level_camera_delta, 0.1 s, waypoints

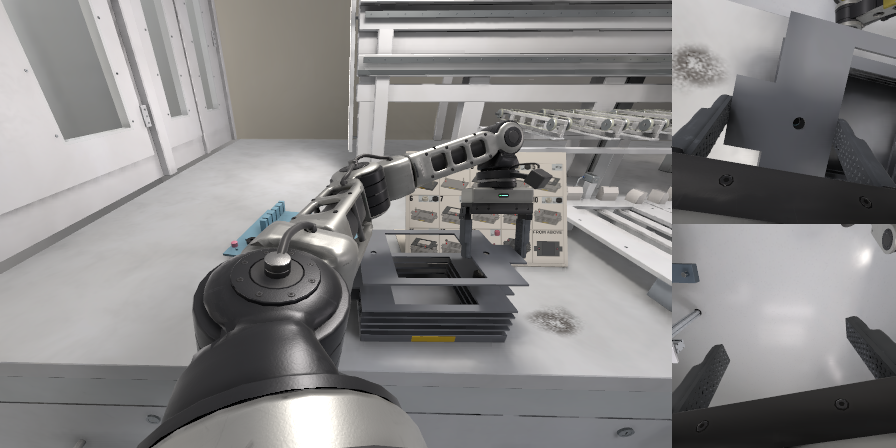R 243 236 -603, 0 100 0, -23 0 97, 110. L 302 290 436, 0 92 -39, -100 0 1, 92. Base. Head 77 28. Camera 1259, 0 47 88, 100 0 0

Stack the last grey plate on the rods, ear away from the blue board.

R499500500 L500502500500500501490 B500500500 E499500
